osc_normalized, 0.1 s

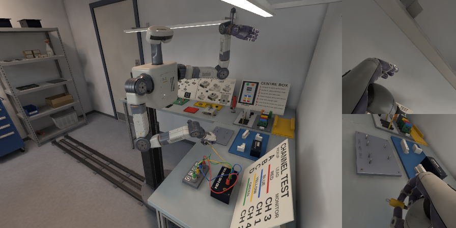R 416 14 60, -7 18 -98, 55 83 12, 2, tips 18 34 106, 18 58 108, 6 44 64, -10 41 58, -22 41 52. L 508 245 722, 34 -93 -14, -92 -36 16, 96, tips 15 12 123, 21 -106 124, 4 -106 125, -13 -107 122, -28 -104 102. Base. Camera 763 -825 722, -55 72 -43, 81 58 -6

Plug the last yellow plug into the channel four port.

[0.049, -0.061, 0.108, -0.005, -0.137, 0.071, 1.00, 0.001, 0.017, -0.012, 0.001, -0.009, -0.006, 0.000, 0.000, 0.000, 0.000, 0.000, 0.000, 0.000, 0.000, 0.000, 0.000, 0.000, 0.000, 0.000, 0.000, 0.000, -1.00, 0.000, 0.000, 0.000, 0.000, 0.000, 0.000, 0.000, 0.000, 0.000, 0.000, 0.000, 0.000, 0.000, 0.000, 0.000, 0.000, 0.000, 0.000]
